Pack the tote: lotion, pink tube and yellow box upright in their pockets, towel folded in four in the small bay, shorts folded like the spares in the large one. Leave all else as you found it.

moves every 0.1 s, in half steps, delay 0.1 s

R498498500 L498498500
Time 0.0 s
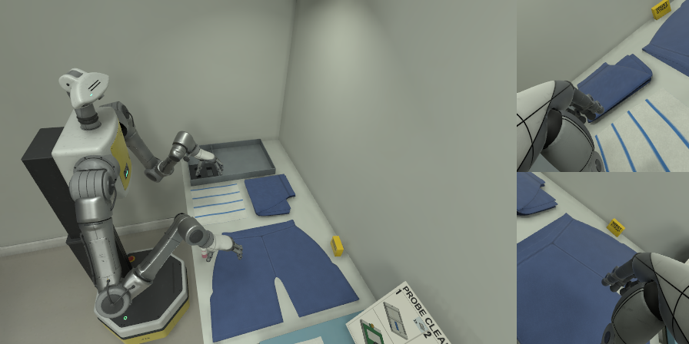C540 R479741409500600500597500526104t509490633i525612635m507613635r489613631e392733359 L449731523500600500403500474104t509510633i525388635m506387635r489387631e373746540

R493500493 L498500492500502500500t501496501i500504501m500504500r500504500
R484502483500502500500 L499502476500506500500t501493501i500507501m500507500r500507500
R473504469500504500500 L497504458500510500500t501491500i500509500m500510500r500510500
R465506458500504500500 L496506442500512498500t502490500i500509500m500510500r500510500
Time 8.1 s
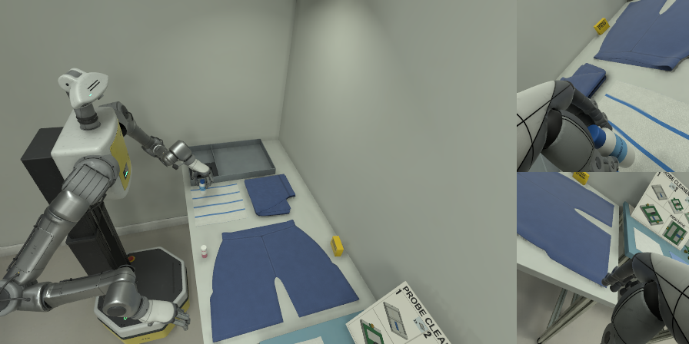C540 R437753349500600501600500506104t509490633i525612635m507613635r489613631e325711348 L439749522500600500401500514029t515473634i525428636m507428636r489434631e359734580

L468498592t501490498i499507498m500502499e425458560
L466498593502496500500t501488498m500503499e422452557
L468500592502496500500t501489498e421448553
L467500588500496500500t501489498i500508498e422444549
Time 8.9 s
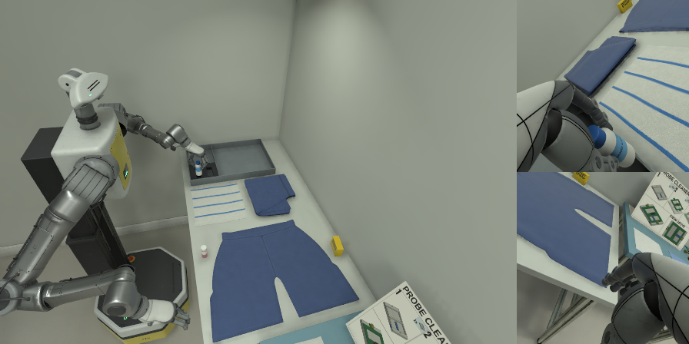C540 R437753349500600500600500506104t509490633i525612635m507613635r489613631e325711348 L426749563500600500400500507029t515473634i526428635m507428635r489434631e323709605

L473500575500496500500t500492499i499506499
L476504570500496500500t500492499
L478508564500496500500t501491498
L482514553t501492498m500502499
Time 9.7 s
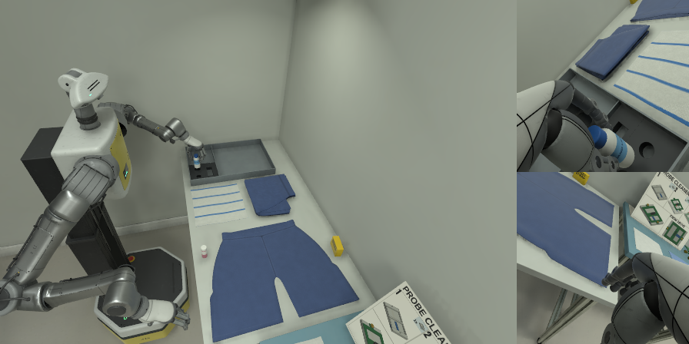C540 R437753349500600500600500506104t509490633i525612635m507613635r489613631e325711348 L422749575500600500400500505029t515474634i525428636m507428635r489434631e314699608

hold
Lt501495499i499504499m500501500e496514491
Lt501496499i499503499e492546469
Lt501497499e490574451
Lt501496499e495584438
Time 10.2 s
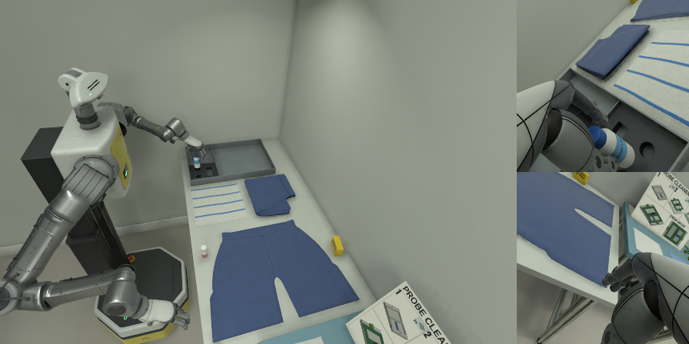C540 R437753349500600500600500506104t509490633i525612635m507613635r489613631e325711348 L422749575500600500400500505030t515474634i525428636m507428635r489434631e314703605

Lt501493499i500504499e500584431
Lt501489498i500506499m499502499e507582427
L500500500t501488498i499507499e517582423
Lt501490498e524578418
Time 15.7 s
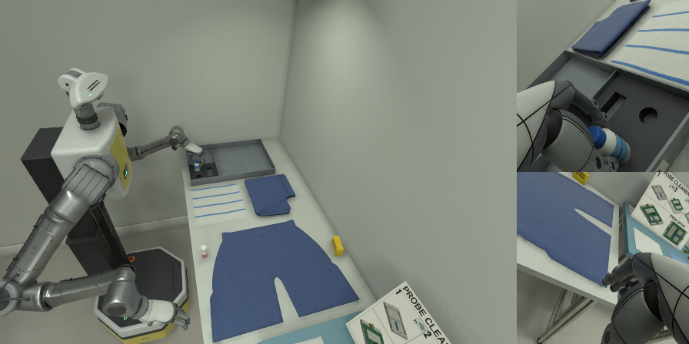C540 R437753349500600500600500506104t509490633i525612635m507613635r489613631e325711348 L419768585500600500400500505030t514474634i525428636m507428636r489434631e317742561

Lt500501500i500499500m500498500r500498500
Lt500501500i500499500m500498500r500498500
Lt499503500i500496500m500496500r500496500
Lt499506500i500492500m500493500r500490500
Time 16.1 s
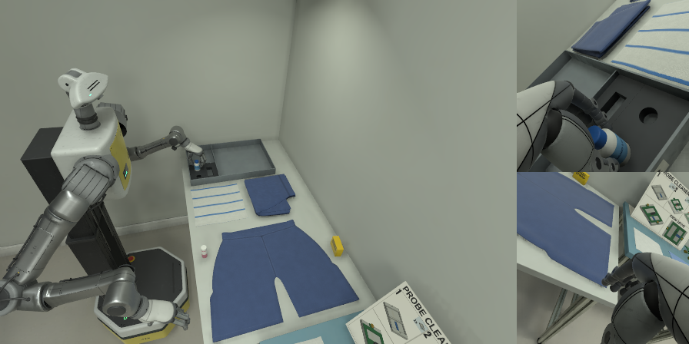C540 R437753349500600500600500506104t509490633i525612635m507613635r489613631e325711348 L419768585500600500400500505034t514476634i525426636m507426636r489432631e317742561

Lt499506500i500492500m500492500r500489500
Lt500503500r500489500
L500496502
L500484502
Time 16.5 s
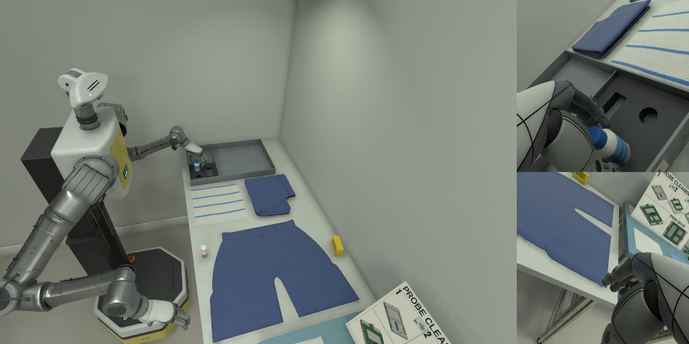C540 R437753349500600500600500506104t509490633i525612635m507613635r489613631e325711348 L419768585500600500400500505048t513482634i525418636m507418636r489420631e317742561

L498472500
L498462500
L498456502
L498450502
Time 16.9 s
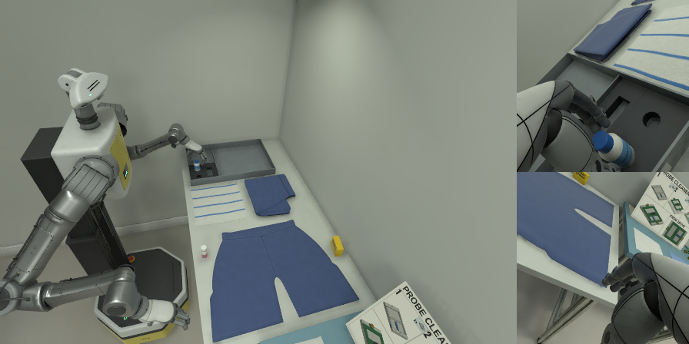C540 R437753349500600500600500506104t509490633i525612635m507613635r489613631e325711348 L419762585500600500400500505048t513481634i525417636m507417636r489417631e317741563

L500446498e516496519
L505444487
L513450473
L521466451500502500500
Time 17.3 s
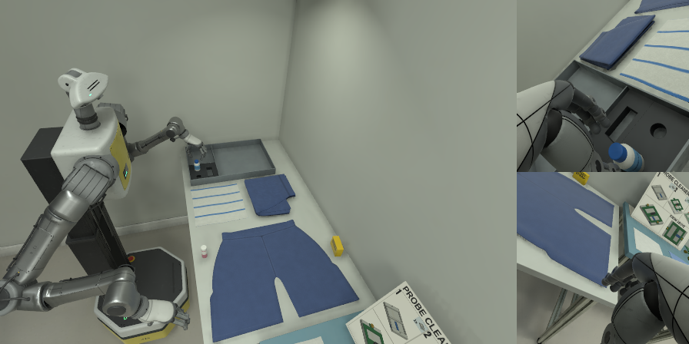C540 R437753349500600500600500506104t509490633i525612635m507613635r489613631e325711348 L420751584500600500400500505048t513481634i525417636m507417636r489417631e321740567

L527482433500504500500
L533492422500506500500
L536498417500506500500e547522468
L538500415
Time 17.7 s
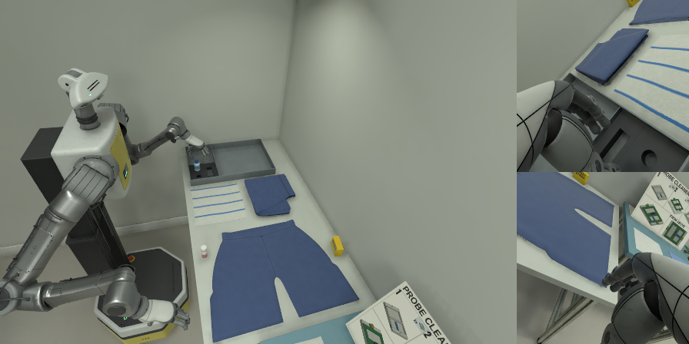C540 R437753349500600500600500506104t509490633i525612635m507613635r489613631e325711348 L425747571500600500400500507048t513481634i525417636m507417636r489417631e328742566

L537500413498504500500
L537502413498506500500
L535502413500506500500
L535502413500506498500
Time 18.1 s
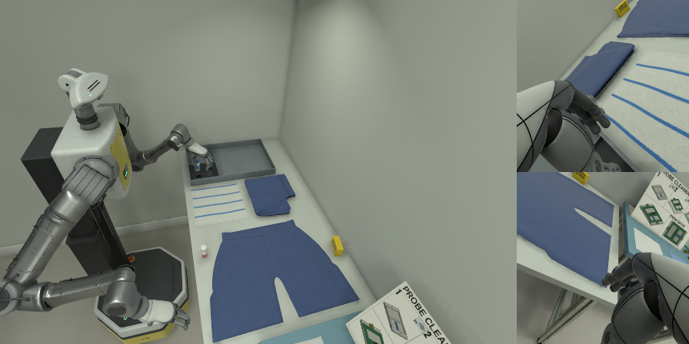C540 R437753349500600500600500506104t509490633i525612635m507613635r489613631e325711348 L434747552499600500401499511048t513481634i525417636m507417636r489417631e339746558

L535502411500506498500e545512450
L535502411498504500500
L535500411498504500500e547502480
L531500412500506500500e544498497
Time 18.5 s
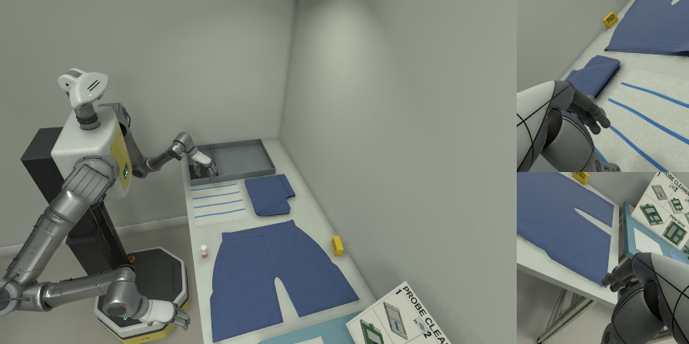C540 R437753349500600500600500506104t509490633i525612635m507613635r489613631e325711348 L441747533500600500401500514048t513481634i525417636m507417636r489417631e349749548

L527500413500506498500e546494507
L525500411498506498500e548492506
L520500410498506500500e553488508
L516500407498506500500e557486511
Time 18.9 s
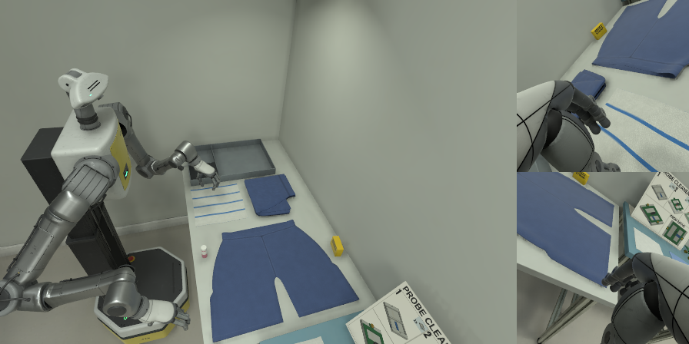C540 R437753349500600500600500506104t509490633i525612635m507613635r489613631e325711348 L448748514500600501402500518048t513481634i525417636m507417636r489417631e360748548

L512502408498506498500e558486506
L508502409e559486498
L505500407498504500500e565480497
L503500405498506500500e574470503
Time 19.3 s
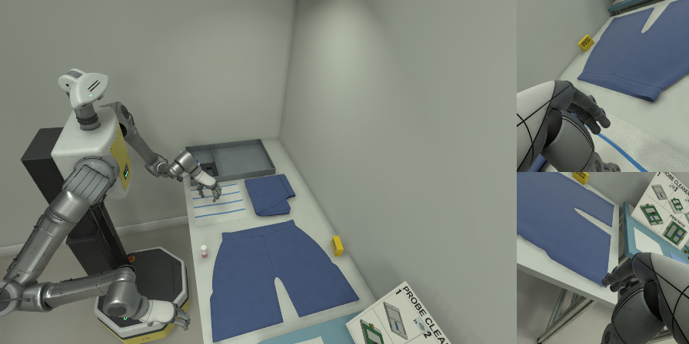C540 R437753349500600500600500506104t509490633i525612635m507613635r489613631e325711348 L451748493500600501402500521048t513481634i525417636m507417636r489417631e373745549

L502502408498506500500e579464506
L498502411498506500500e584460501
L498500411498506500500e571468477
L500498410498506500500e549484449
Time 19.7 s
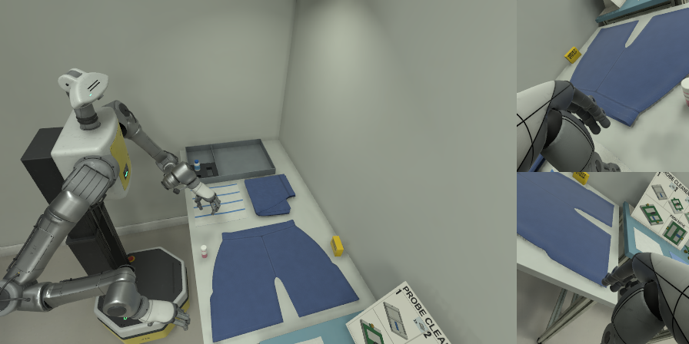C540 R437753349500600500600500506104t509490633i525612635m507613635r489613631e325711349 L452749473500600501403499525048t513481634i525417636m507417636r489417631e390737548

L500496412498506500500e531492434
L502496420498504498500e524494436
L503498426498504498500e521492441
L502498432498504498500e520490447
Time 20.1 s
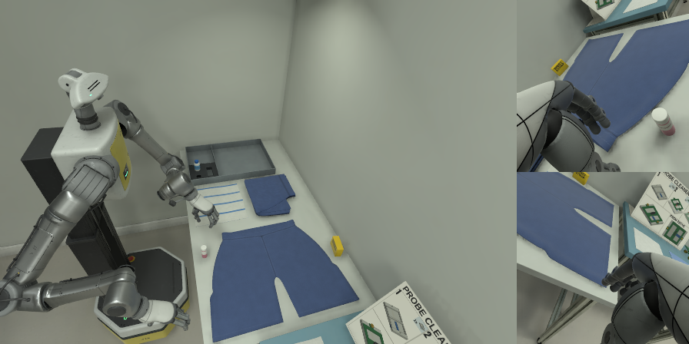C540 R437753349500600500600500506104t509490633i525612635m507613635r489613631e325711349 L453749454500600501404499529048t513481634i525417636m507417636r489417631e398734536

L501500436498504500500e530480459
L500506441498504500500e539472474
L500512449498504498500e539470482
L498522462e533474491
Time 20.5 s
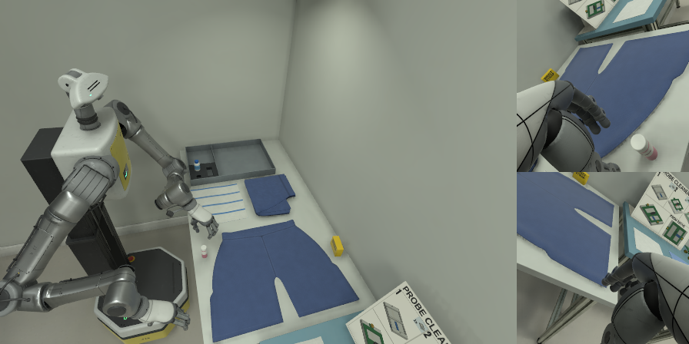C540 R437753349500600500600500506104t509490633i525612635m507613635r489613631e325711349 L453750440499600501405499532048t513481634i525417636m507417636r489417631e405730527

L497530476e527476503
L498532490e520482508
L498530500e508492509
L498524502
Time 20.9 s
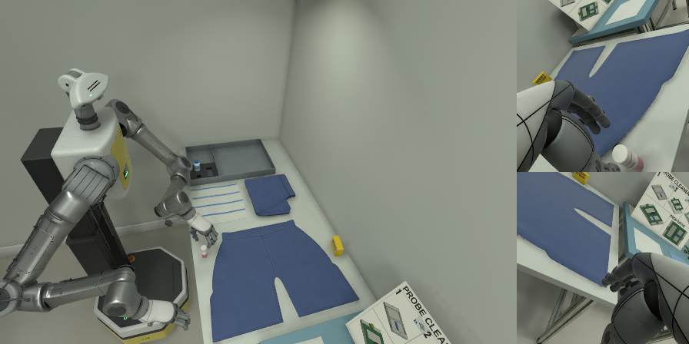C540 R437753349500600500600500506104t509490633i525612635m507613635r489613631e325711349 L454757433500600500405500532048t513481634i525417636m507417636r489417631e411725527

L498516500
L496508501
hold
L498498502
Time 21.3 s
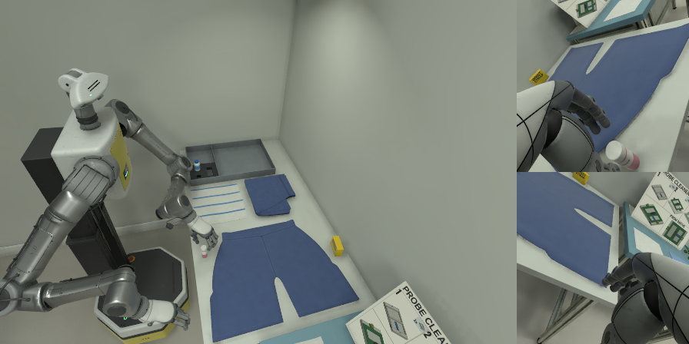C540 R437753349500600500600500506104t509490633i525612635m507613635r489613631e325711349 L454760433500600500405500532048t513481634i525417636m507417636r489417631e410726527

hold
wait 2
L496498501
hold
L496496503
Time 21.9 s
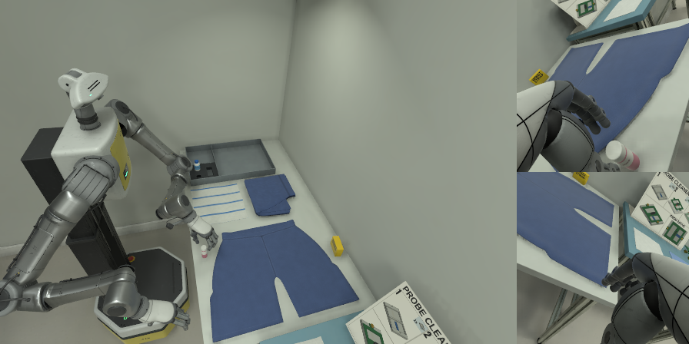C540 R437753349500600500600500506104t509490633i525612635m507613635r489613631e325711349 L454760433500600500405500533048t513481634i525417636m507417636r489417631e410726527

hold
hold
L498512500t501497500i499503500m500501500r500501500
L498524502t501496499i499503499r500503500
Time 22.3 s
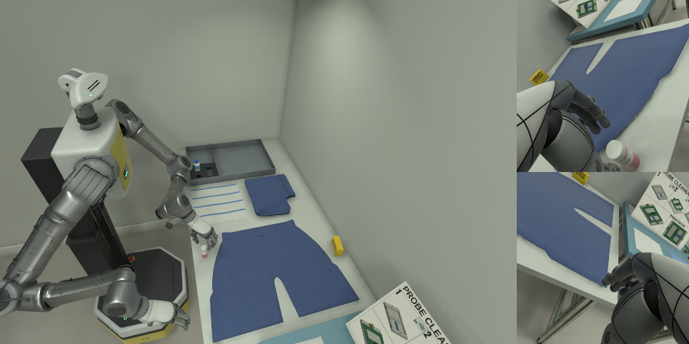C540 R437753349500600500600500506104t509490633i525612635m507613635r489613631e325711349 L453760434500600500405500533048t513481634i525417636m507417636r489417631e410726528

L496530503t501492499i499505499m500503499
L496532503500500500500t500499500i500501500m500503500
L496528503
L498522502
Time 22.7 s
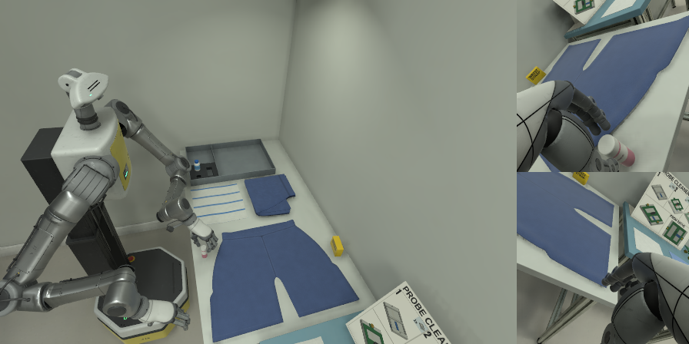C540 R437753349500600500600500506104t509490633i525612635m507613635r489613631e325711349 L453767434500600500405500533040t514476634i524421636m507420635r489420631e407728528

hold
hold
hold
Lt500497500i500505500m500504500r500504500
Lt501494500i500508500m500508500r500507500
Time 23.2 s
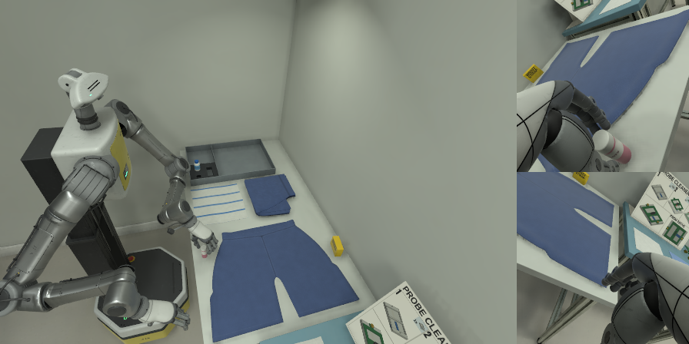C540 R437753349500600500600500506104t509490633i525612635m507613635r489613631e325711349 L453769434500600500405500533041t514478634i525420636m507420636r489420631e407729528

Lt501491500m500510499r500510500
Lt501494500i500506499m500506499r500505500
Li500505500m500504500r500505500
Lt500497500
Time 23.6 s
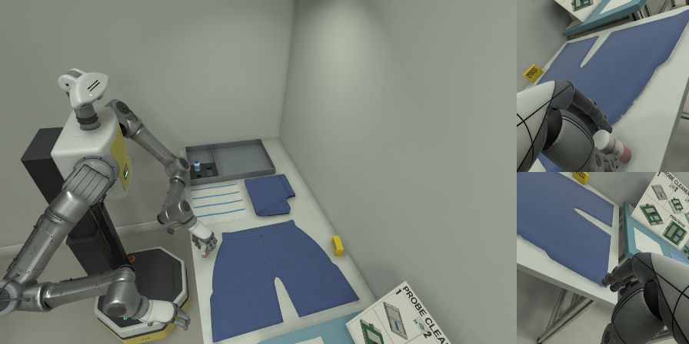C540 R437753349500600500600500506104t509490633i525612635m507613635r489613631e325711349 L453769434500600500405500533024t515470634i525429636m507430635r489429631e407729528

Lt500497499i500501499m499500500r500505500
Lt501492498i500504498m500501499
Lt501488496i499506497m500503498
Lt501489497i499507498
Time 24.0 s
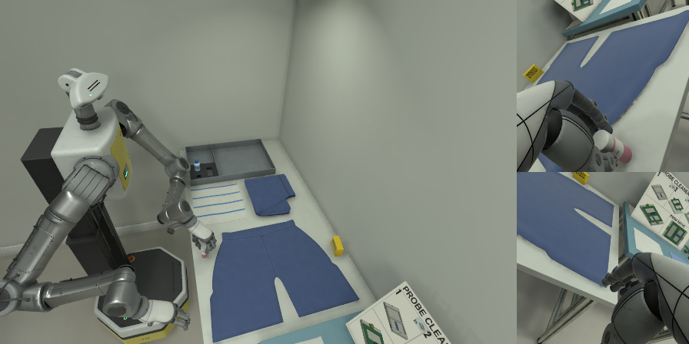C540 R437753349500600500600500506104t509490633i525612635m507613635r489613631e325711349 L453769434500600500405500533021t516468634i525431635m506431635r489434631e407729528

Lt500489497i499508498m500504499r500502500
Lt500489497
Lt500489497
Lt500489497
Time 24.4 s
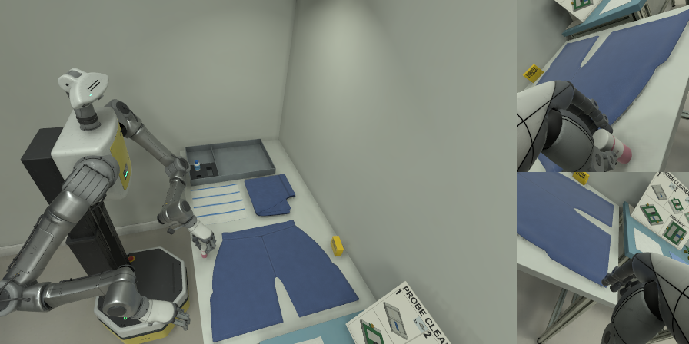C540 R437753349500600500600500506104t509490633i525612635m507613635r489613631e325711349 L453769434500600500405500533019t516467633i525431635m507432635r489436631e407729528

Lt500489497
L498492500t500489497
L498480500t500489497
L496466503t500489497
L495454507t500489497e516486501
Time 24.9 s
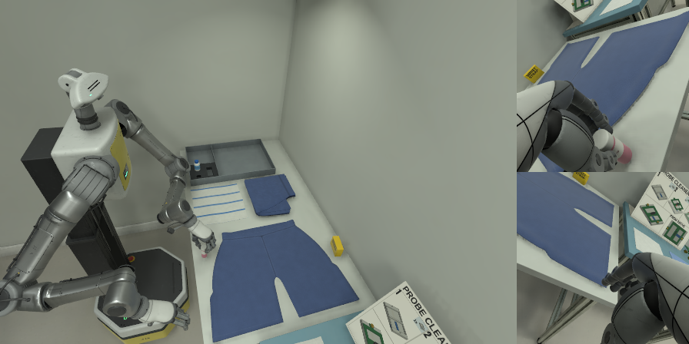C540 R437753349500600500600500506104t509490633i525612635m507613635r489613631e325711349 L453767434500600500405500533019t516467633i525431635m507432635r489436631e407728528

L495448517t500489497e518486511
L494446532t500489497e515488522
L490456551500496500500t500489497
L485470568500488500500t500489497
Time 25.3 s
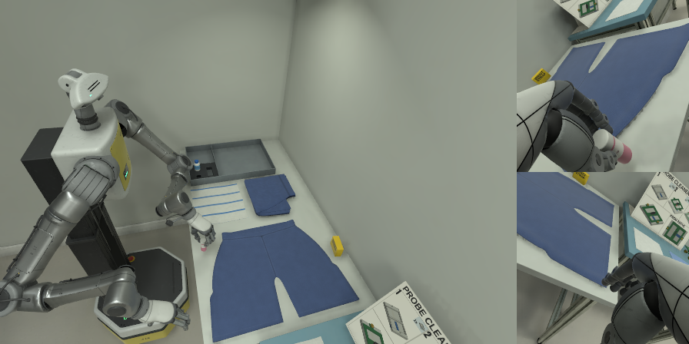C540 R437753349500600501600500506104t509490633i525612635m507613635r489613631e325711348 L453757437500600500405500533019t516467633i525431635m507432635r489436631e410726531

L484486583502484502500t500489497
L482494590502484502500t500489497e476510562
L482498593500484500500t500489497e471508569
L481500596500484500500t500489497e465508570
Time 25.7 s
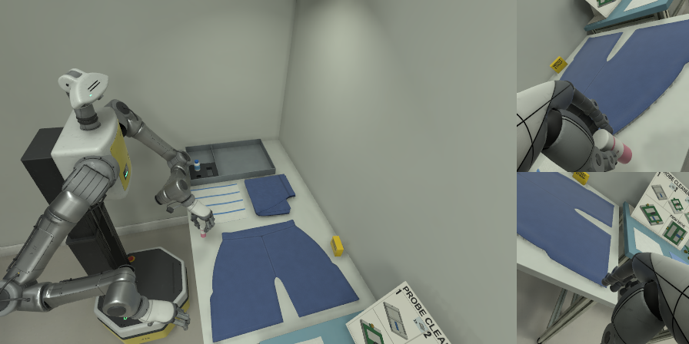C540 R437753349500600501600500506104t509490633i525612635m507613635r489613631e325711349 L450753456500600499402500522019t516467633i525431635m507432635r489436631e404728547

L481498596502486502500t500489497e463506569
L480498592502486502500t500489497e462502565
L482498591502486500500t500489497e462500565
L482498591500486500500t500489497e458498566
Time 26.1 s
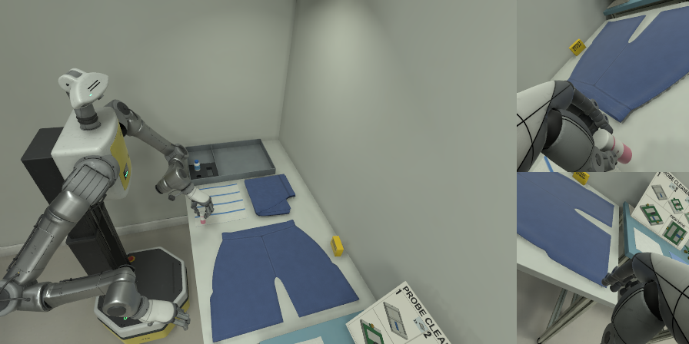C540 R437753349500600501600500506104t509490633i525612635m507613635r489613631e325711348 L447753473500600500401500513019t516467633i525431635m507432635r489436631e398729558

L482498591500486502500t500489497e456494566
L478498594502486502500t500489497e451490567
L479498596502484500500t500489497e447488568
L482498593500484500500t500489497e446484566
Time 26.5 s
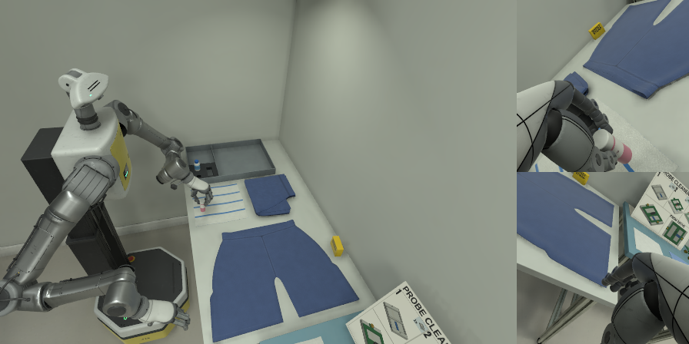C540 R437753349500600501600500506104t509490633i525612635m507613635r489613631e325711348 L443752493500600500400500503019t516467633i525431635m507432635r489436631e388728573

L486498593500486500500t500489497e446478564
L484496591502486500500t500489497e445474562
L483498587502488500500t500489497
L486500580500488500500t500489497
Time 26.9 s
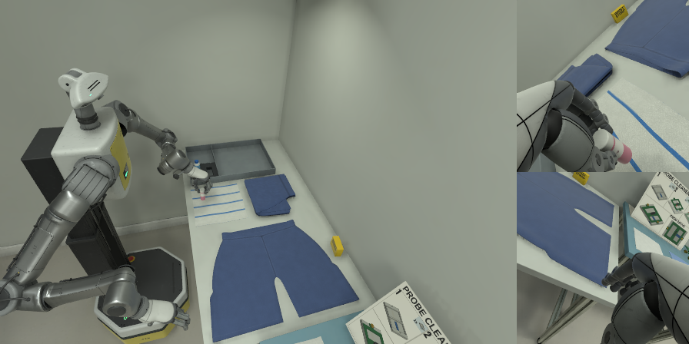C540 R437753349500600501600500506104t509490633i525612635m507613635r489613631e325711348 L440752513500600500400500492019t516467633i525431635m507432635r489436631e376724588

L488500572500488500500t500489497
L486498562502490500500t500489497
L487496554502492500500t500489497e466474534
L489498547500492500500t500489497e472474530
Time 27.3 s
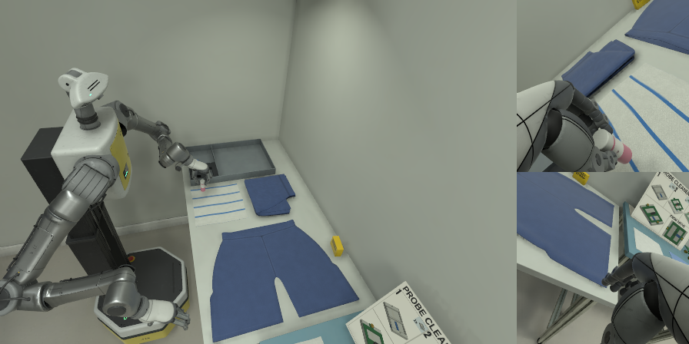C540 R437753349500600501600500506104t509490633i525612635m507613635r489613631e325711348 L437752528500600500401500484019t516467633i525431635m507432635r489436631e364718597

L491500537500494500500t500489497
L492500528500496500500t500489497
L496498519t500489497
L498498509502498500500t500489497
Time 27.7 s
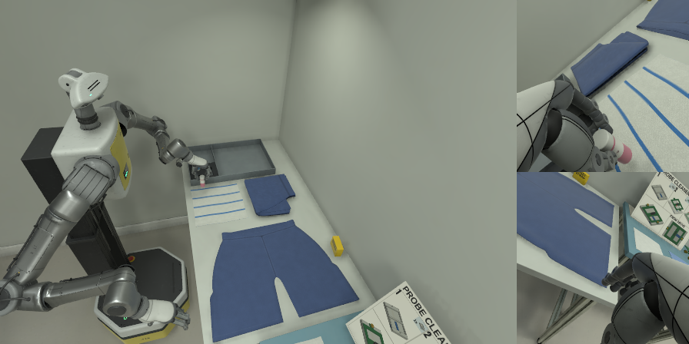C540 R437753349500600500600500506104t509490633i525612635m507613635r489613631e325711348 L436752537500600500402500479019t516467633i525431635m507432635r489436631e359714603

Lt500489497
L498500500500500500500t500489497
Lt500489497
Lt500489497
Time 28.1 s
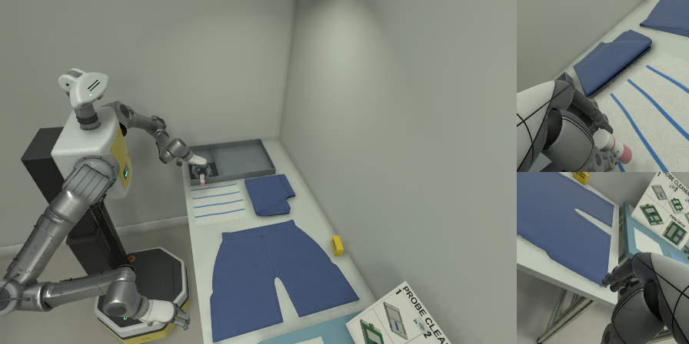C540 R437753349500600500600500506104t509490633i525612635m507613635r489613631e325711348 L436752538500600500402500479019t516467633i525431635m507432635r489436631e358713603

L498498498t500489497e491516487
Lt500489497m500504498e472548463
Lt500489497e457572441
Lt500489497e455578428
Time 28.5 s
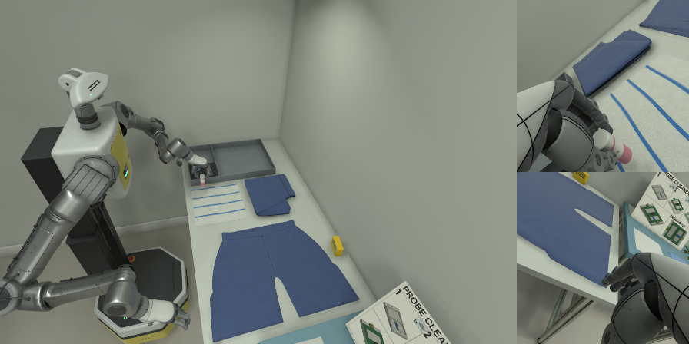C540 R437753349500600500600500506104t509490633i525612635m507613635r489613631e325711348 L436752538500600500402500479019t516467633i525432635m507432635r489436631e356718600

Lt500489497e457576419
Lt500489497e461572410
Lt500489497e466568403
Lt500489497e472560402
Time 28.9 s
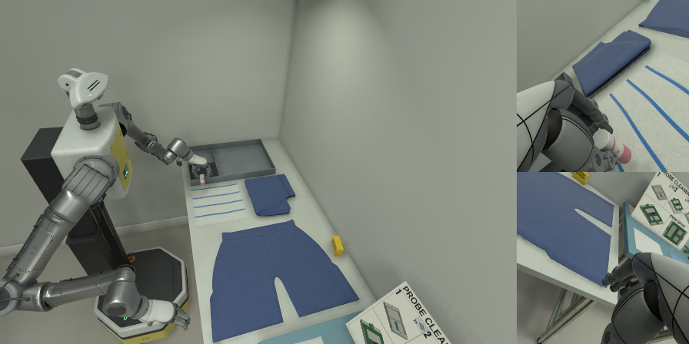C540 R437753349500600500600500506104t509490633i525612635m507613635r489613631e325711348 L436752538500600499402500479019t516467633i525432635m507433634r489436631e346734583

L498500500t500489497e484536434
Lt500489497e494514473
Lt500489497
Lt500489497
